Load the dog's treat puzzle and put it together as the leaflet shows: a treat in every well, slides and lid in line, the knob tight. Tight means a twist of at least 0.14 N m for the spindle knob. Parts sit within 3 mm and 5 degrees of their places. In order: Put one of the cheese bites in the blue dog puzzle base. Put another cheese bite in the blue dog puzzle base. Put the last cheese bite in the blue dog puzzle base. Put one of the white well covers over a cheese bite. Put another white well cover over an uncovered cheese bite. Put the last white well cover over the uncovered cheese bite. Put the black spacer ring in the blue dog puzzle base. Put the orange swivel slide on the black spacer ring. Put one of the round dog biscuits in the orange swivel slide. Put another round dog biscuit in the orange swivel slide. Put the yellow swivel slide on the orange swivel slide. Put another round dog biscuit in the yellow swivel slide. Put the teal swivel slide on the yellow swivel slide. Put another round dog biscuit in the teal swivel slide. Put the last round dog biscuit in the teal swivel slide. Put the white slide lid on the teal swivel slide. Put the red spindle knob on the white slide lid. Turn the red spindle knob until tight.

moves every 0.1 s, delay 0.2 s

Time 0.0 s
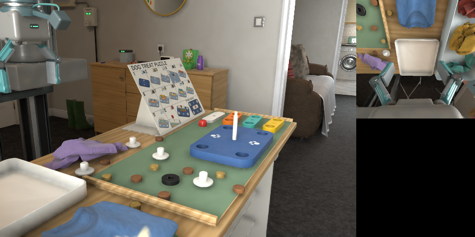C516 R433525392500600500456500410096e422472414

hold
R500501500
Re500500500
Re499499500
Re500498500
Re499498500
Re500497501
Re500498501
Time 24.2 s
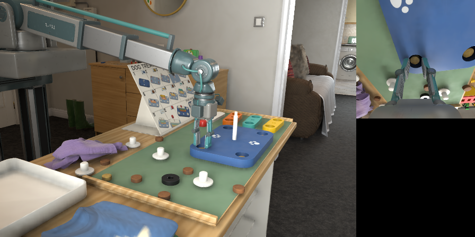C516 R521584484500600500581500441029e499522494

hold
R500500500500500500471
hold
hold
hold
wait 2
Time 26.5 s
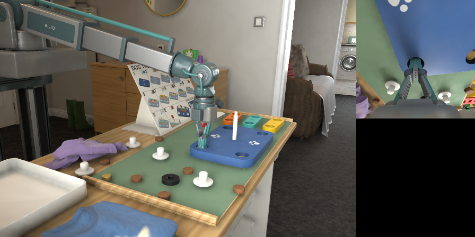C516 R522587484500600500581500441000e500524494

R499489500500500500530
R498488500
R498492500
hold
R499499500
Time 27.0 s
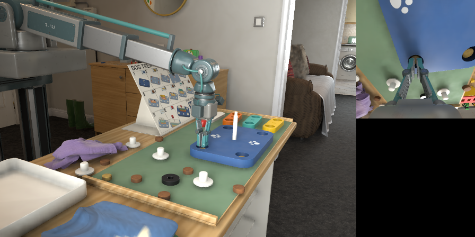C516 R522583484500600500581500441016e499521494

hold
hold
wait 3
R496492497
R489484493500500500512
R474484483
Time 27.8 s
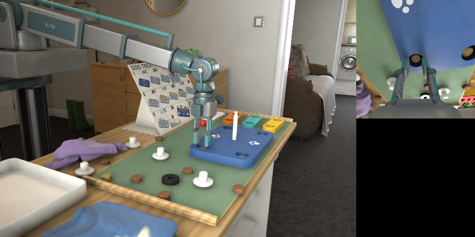C516 R521582483500600500581500441030e499521494

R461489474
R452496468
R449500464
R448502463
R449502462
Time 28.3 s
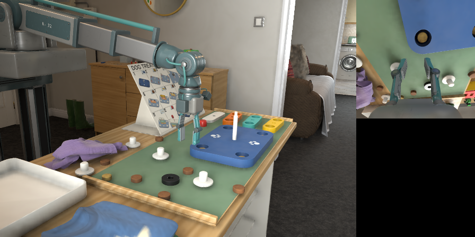C516 R505578473500600500581500441042e484517485

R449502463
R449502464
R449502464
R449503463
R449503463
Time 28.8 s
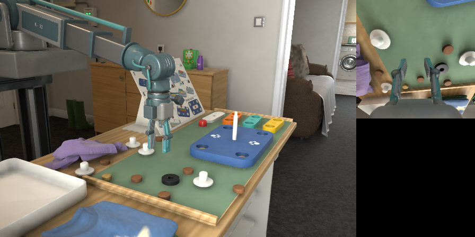C516 R483579458500600500581500441042e464517473

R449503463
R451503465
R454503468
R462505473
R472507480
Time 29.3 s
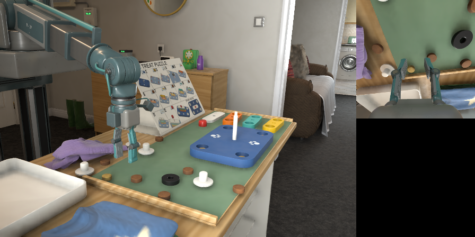C516 R462580443500600500581500441042e445518461

R484506488
hold
hold
hold
R500500500
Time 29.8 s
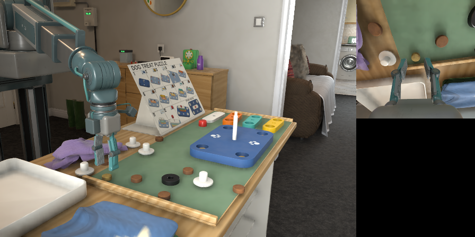C516 R455582438500600500581500441042e439520456

hold
R500503500
R500510500
R500515500
R500517500
R500514500
R500510500
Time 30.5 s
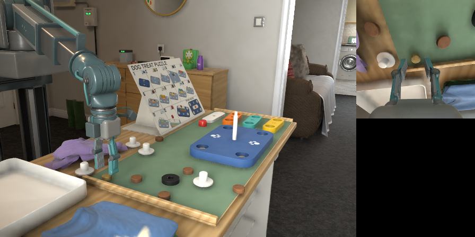C516 R455586438500600500581500441042e439523456

R500507500
hold
hold
hold
hold
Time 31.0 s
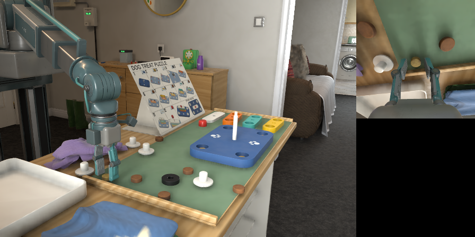C516 R455589438500600500581500441042e439526456

R500500500500500500481
hold
hold
hold
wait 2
R501494501
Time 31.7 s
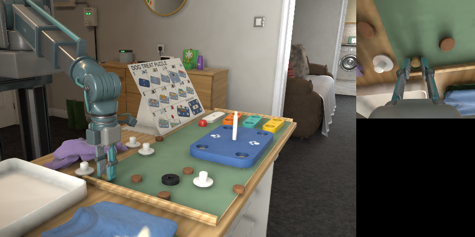C516 R455589438500600500581500441025e439526456

R504484504500500500497
R514476514
R527475529
R539480541
R546488548
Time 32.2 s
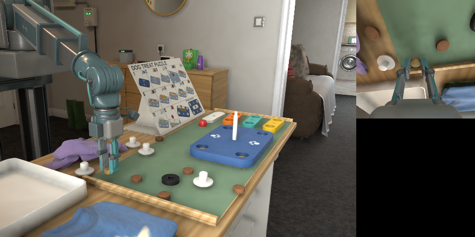C516 R459583442500600500581500441025e443520460

R548494550
R547497551
R547498551
R548499551
R549499551
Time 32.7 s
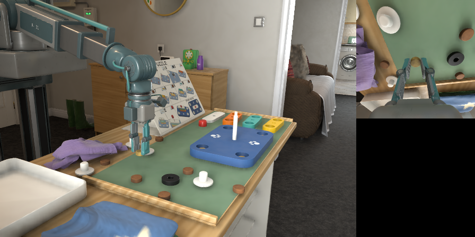C516 R479579462500600499581500441025e460517477

R549498552
R549497552
R548497553
R548497552
R548497552
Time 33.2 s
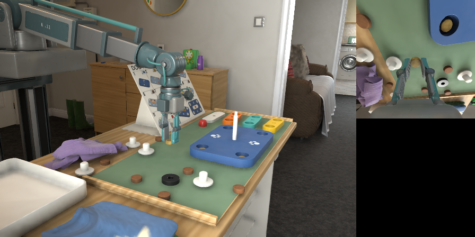C516 R502578486499600499581500441025e478517495

R549497552
R550497551
R550497550
R549497549
R549498550
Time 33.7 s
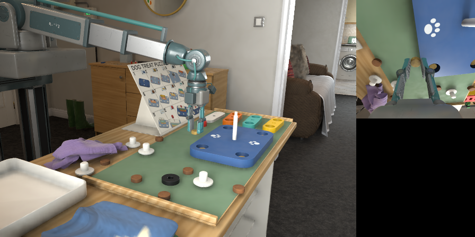C516 R523577508500600499581500441025e498516513

R549498550
R548499550
R547500548
R541502542
R532505533
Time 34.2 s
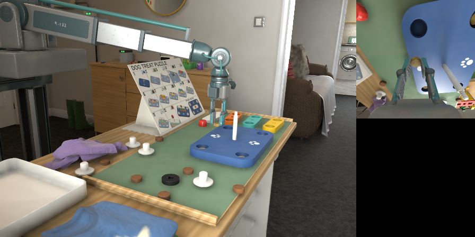C516 R542577526500600499581500441025e518516530

R521506521
R511504511
hold
hold
hold
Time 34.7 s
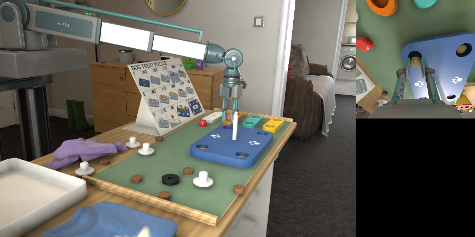C516 R551578535500600500581500441025e527517538

hold
R499506500
R498511500
R498514500
R499513500
R500510500
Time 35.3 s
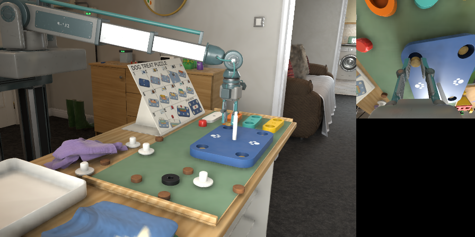C516 R551581535500600500581500441025e526520538

R500506500
R500503500
R500501500500500500504
hold
hold
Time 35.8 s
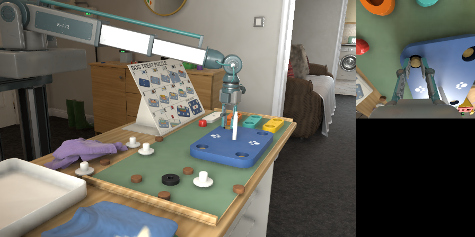C516 R551584535500600500581500441025e526522538

hold
hold
hold
hold
R495492498
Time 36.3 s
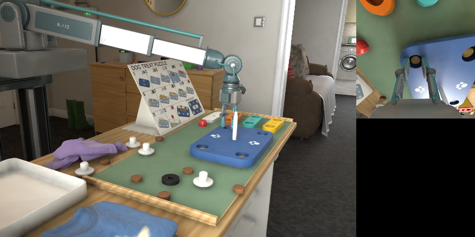C516 R551584535500600500581500441029e526522538

R487485496500500500509
R471483489
R456488483
R446494479
R442498477
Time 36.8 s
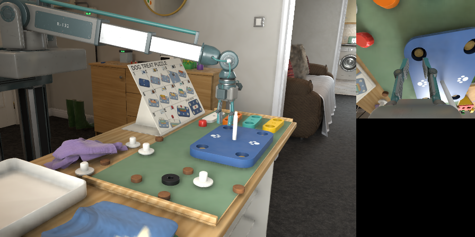C516 R543579533500600500581500441038e518518536

R440500478
R439501478
R439501479
R439501479
R440501478
